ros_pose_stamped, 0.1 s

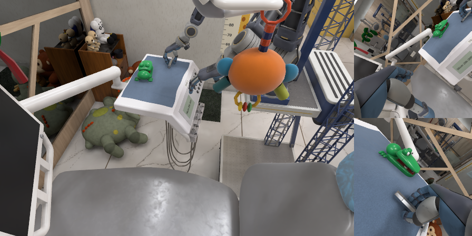R 718 -55 1035, 0 14 -99, 100 2 0, 24, tips 13 20 104, 18 57 105, 3 56 105, -10 56 102. L 501 395 1233, 0 0 -100, -100 0 0, 81, tips 13 10 103, 18 -89 104, 3 -89 105, -11 -90 102. Camera 502 1034 1752, 11 -68 -73, -99 -17 0
right_pose: {position: {x: 0.7179, y: -0.0552, z: 1.0355}, orientation: {x: -0.697, y: -0.714, z: -0.048, w: 0.048}}
right_gripper: {position: 0.0241}
right_thumb: {thumb_x: 0.0126, thumb_y: 0.0199, thumb_z: 0.1041}
right_index: {index_x: 0.0179, index_y: 0.0571, index_z: 0.1050}
right_middle: {middle_x: 0.0034, middle_y: 0.0562, middle_z: 0.1052}
right_ring: {ring_x: -0.0104, ring_y: 0.0559, ring_z: 0.1025}
left_pose: {position: {x: 0.5011, y: 0.3954, z: 1.2332}, orientation: {x: 0.707, y: -0.707, z: -0.001, w: 0.001}}
left_gripper: {position: 0.0806}
left_thumb: {thumb_x: 0.0126, thumb_y: 0.0103, thumb_z: 0.1033}
left_index: {index_x: 0.0178, index_y: -0.0890, index_z: 0.1043}
left_middle: {middle_x: 0.0034, middle_y: -0.0895, middle_z: 0.1053}
left_ring: {ring_x: -0.0106, ring_y: -0.0901, ring_z: 0.1021}

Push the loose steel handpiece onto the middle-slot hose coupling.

right_pose: {position: {x: 0.7178, y: -0.0555, z: 1.0357}, orientation: {x: -0.697, y: -0.713, z: -0.049, w: 0.048}}
right_gripper: {position: 0.0176}
right_thumb: {thumb_x: 0.0125, thumb_y: 0.0220, thumb_z: 0.1041}
right_index: {index_x: 0.0179, index_y: 0.0531, index_z: 0.1050}
right_middle: {middle_x: 0.0034, middle_y: 0.0512, middle_z: 0.1052}
right_ring: {ring_x: -0.0104, ring_y: 0.0499, ring_z: 0.1025}
left_pose: {position: {x: 0.5011, y: 0.3955, z: 1.2331}, orientation: {x: 0.707, y: -0.707, z: 0.000, w: 0.000}}
